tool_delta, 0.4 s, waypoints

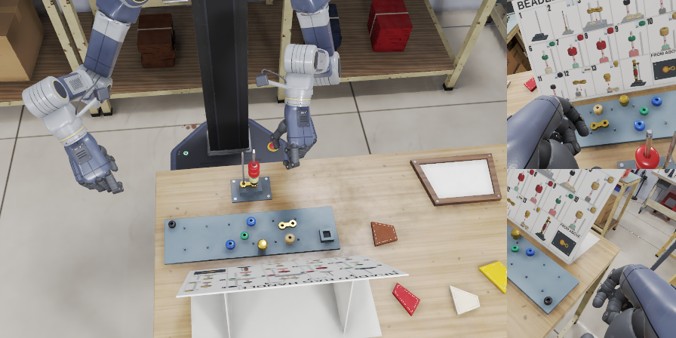R -306 931 589, 29 95 12, 37 1 -93, 19, tips 16 23 107, 17 70 108, 6 44 74, -10 40 66, -21 39 59. L 65 957 668, -35 93 -14, -37 0 93, 23, tips 17 -20 107, 17 -73 107, 6 -44 74, -10 -40 66, -21 -39 60. Base. Camera 1101, 0 83 55, 100 0 0

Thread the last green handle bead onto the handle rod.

R587584594500492497499t500502499i499500499m499500500r500501500l500500501 L441458412502496494501t500500500i500500501m500500500l500500500 B500500500
